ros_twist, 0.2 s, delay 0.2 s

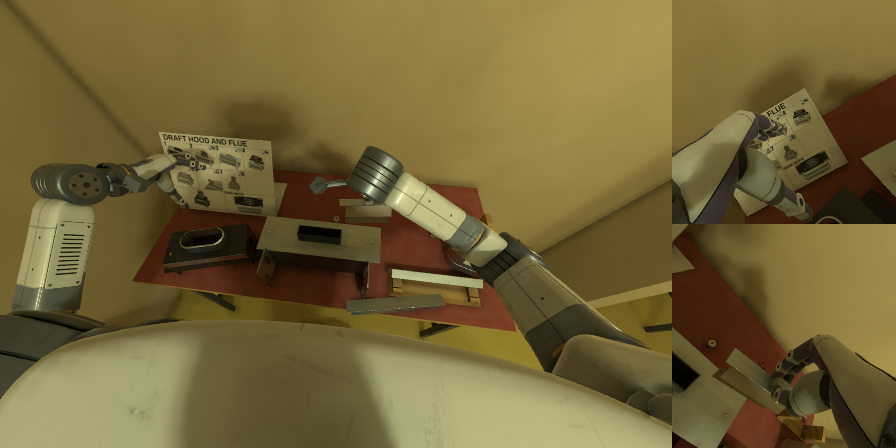R 494 -32 323, 5 -20 -98, 99 12 2, 6, tips 16 36 124, 25 57 126, 6 58 125, -10 43 56, -22 42 50. L 470 435 331, 24 -19 -95, -97 3 -25, 96, tips 15 12 123, 21 -106 124, 4 -106 125, -13 -107 122, -28 -104 102. Base. Camera 119 9 776, 53 7 -85, 13 -99 0

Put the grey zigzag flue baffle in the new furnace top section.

right_twist: {linear: {x: -0.038, y: 0.214, z: -0.029}, angular: {x: -0.01, y: -0.01, z: -0.24}}
right_gripper: {position: 0.000}
right_thumb: {thumb_x: 0.000, thumb_y: 0.000, thumb_z: 0.000}
right_index: {index_x: 0.000, index_y: 0.000, index_z: 0.000}
right_middle: {middle_x: 0.000, middle_y: 0.000, middle_z: 0.000}
right_ring: {ring_x: 0.000, ring_y: 0.000, ring_z: 0.000}
right_little: {little_x: 0.000, little_y: 0.000, little_z: 0.000}
left_twist: {linear: {x: 0.000, y: 0.000, z: 0.000}, angular: {x: 0.00, y: 0.00, z: 0.00}}
left_gripper: {position: 0.096}
left_thumb: {thumb_x: 0.000, thumb_y: 0.000, thumb_z: 0.000}
left_index: {index_x: 0.000, index_y: 0.000, index_z: 0.000}
left_middle: {middle_x: 0.000, middle_y: 0.000, middle_z: 0.000}
left_ring: {ring_x: 0.000, ring_y: 0.000, ring_z: 0.000}
left_little: {little_x: 0.000, little_y: 0.000, little_z: 0.000}
cmd_vel: {linear: {x: 0.000, y: 0.000}, angular: {z: 0.00}}
